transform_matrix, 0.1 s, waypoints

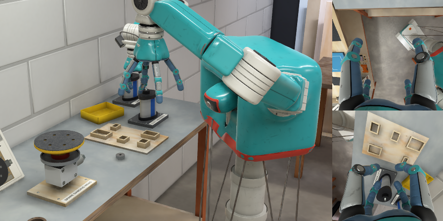R 308 -387 194, 0 0 -100, 35 -94 0, 48, tips 0 -31 123, 30 0 123, 0 30 123, -30 0 123. L 417 276 418, 0 0 -100, 0 -100 0, 126, tips 0 73 123, 73 0 123, 0 -73 123, -73 0 123. Base. Camera 701 1379 801, -26 -90 -36, -96 28 1
right matrix: 0.937 0.349 -0.002 0.308 0.349 -0.937 -0.003 -0.387 -0.003 0.002 -1.000 0.194; gripper: 0.048; thumb: 0.000 -0.031 0.123; index: 0.030 0.000 0.123; middle: 0.000 0.030 0.123; ring: -0.030 0.000 0.123
left matrix: 1.000 0.000 0.000 0.417 0.000 -1.000 0.000 0.276 0.000 0.000 -1.000 0.418; gripper: 0.126; thumb: 0.000 0.073 0.123; index: 0.073 0.000 0.123; middle: 0.000 -0.073 0.123; ring: -0.073 0.000 0.123
base: 0.000 0.000 0.000

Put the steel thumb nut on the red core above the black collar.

right matrix: 0.812 0.583 0.000 0.363 0.583 -0.812 -0.001 -0.286 -0.001 0.001 -1.000 0.194; index: 0.030 0.000 0.122; middle: 0.000 0.030 0.122
left matrix: 1.000 0.000 -0.001 0.417 0.000 -1.000 0.000 0.276 -0.001 0.000 -1.000 0.419
base: 0.001 0.000 -0.001
